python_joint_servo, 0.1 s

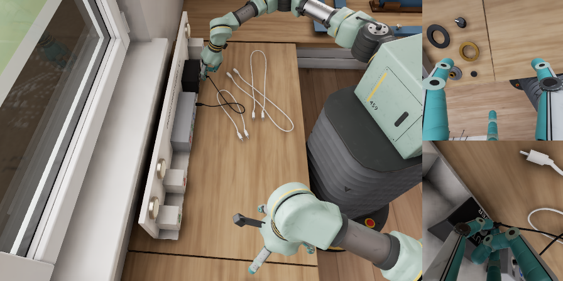R joints 86 73 -96 88 -120 77 79, 518 -529 771, 29 -5 -96, -11 99 -9, 14, tips 0 -8 144, -18 -10 95, -12 12 151. L joints 115 35 -102 77 -112 120 -90, 561 242 991, 0 0 -100, 0 -100 0, 142, tips 0 82 147, 71 -41 147, -71 -41 147. Torso joints 235. Base. Camera 716 338 1690, -11 -50 -86, -96 29 -4
right.servo_j([1.505, 1.276, -1.678, 1.535, -2.101, 1.337, 1.377])
right.gripper.move(0.014)
right.move_thumb(0.000, -0.008, 0.144)
right.move_index(-0.018, -0.010, 0.095)
right.move_middle(-0.012, 0.012, 0.151)
left.servo_j([2.001, 0.608, -1.780, 1.340, -1.951, 2.087, -1.566])
left.gripper.move(0.142)
left.move_thumb(0.000, 0.082, 0.147)
left.move_index(0.071, -0.041, 0.147)
left.move_middle(-0.071, -0.041, 0.147)
torso.move(0.235)
base.move(0.000, 0.000, 0.000)

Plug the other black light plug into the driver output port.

right.servo_j([1.504, 1.269, -1.677, 1.520, -2.097, 1.335, 1.370])
right.gripper.move(0.000)
right.move_thumb(0.000, -0.001, 0.140)
right.move_middle(-0.003, 0.000, 0.145)
left.servo_j([2.001, 0.608, -1.780, 1.338, -1.951, 2.087, -1.566])
